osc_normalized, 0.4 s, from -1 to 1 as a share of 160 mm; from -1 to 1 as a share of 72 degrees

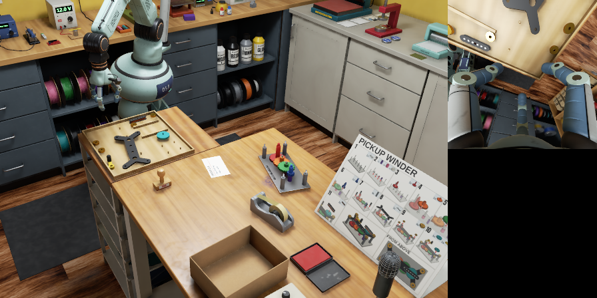R 118 -534 951, 0 -1 -100, -54 -84 1, 73, tips 0 -45 147, 39 22 147, -39 22 147. Base. Camera 1304 -1743 1824, -38 73 -56, 88 47 1

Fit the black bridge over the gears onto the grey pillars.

[0.155, -0.073, -0.051, 0.011, 0.002, -0.020, -0.04, 0.000, 0.000, 0.000, 0.000, 0.000, 0.000, 0.000, 0.000, 0.000, 0.003, 0.003, 0.000]
